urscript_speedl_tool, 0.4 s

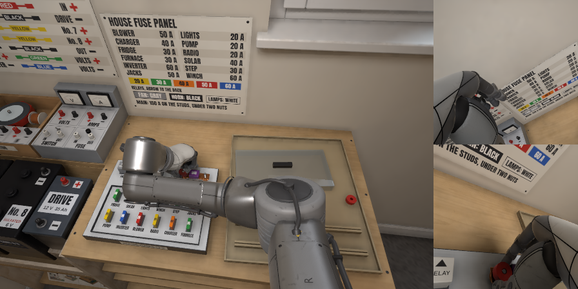R -123 650 448, 0 100 0, 63 0 77, 11, tips 16 32 134, 17 72 135, 7 47 76, -11 43 68. L -248 92 438, 0 100 0, -2 0 -100, 104, tips 9 10 133, 25 -112 135, 7 -113 135, -11 -113 131. Base. Camera 711, -2 76 65, 100 3 0

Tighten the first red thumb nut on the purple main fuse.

speedl(in_tool([0.001, 0.001, -0.001, 0.00, 0.00, 0.00]), a=5) # right
rq_move(220) # right
set_thumb([-0.001, -0.005, 0.001]) # right
set_index([0.000, 0.006, 0.001]) # right
set_middle([0.000, 0.000, 0.000]) # right
set_ring([0.000, 0.000, 0.000]) # right
speedl(in_tool([0.002, 0.000, 0.000, 0.00, 0.00, 0.00]), a=5) # left
rq_move(0) # left
set_thumb([0.000, 0.000, 0.000]) # left
set_index([0.000, 0.000, 0.000]) # left
set_middle([0.000, 0.000, 0.000]) # left
set_ring([0.000, 0.000, 0.000]) # left
set_base([0.000, 0.000, 0.000])
